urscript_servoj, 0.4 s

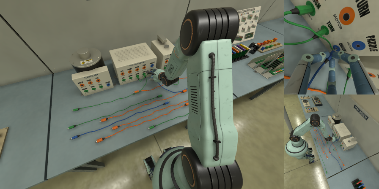R joints 17 34 120 -22 -35 72, 576 -131 57, 78 -3 -62, 27 -88 39, 11, tips 0 -15 146, 10 5 145, -12 8 146. Torso joints 280. Base. Head -22 55. Camera 39 183 670, 53 -21 -82, -38 -93 0
servoj([0.2937, 0.6014, 2.0957, -0.3911, -0.6113, 1.2521])
rq_move(235)
set_thumb([0.000, -0.015, 0.146])
set_index([0.010, 0.005, 0.145])
set_middle([-0.012, 0.008, 0.146])
set_torso([0.280])
set_base([0.000, 0.000, 0.0000])
set_head([-0.3850, 0.9612])

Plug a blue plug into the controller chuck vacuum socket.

servoj([0.2941, 0.6059, 2.0864, -0.3944, -0.6072, 1.2553])
rq_move(243)
set_thumb([0.000, -0.013, 0.145])
set_middle([-0.010, 0.005, 0.145])
set_base([0.000, 0.000, -0.0001])
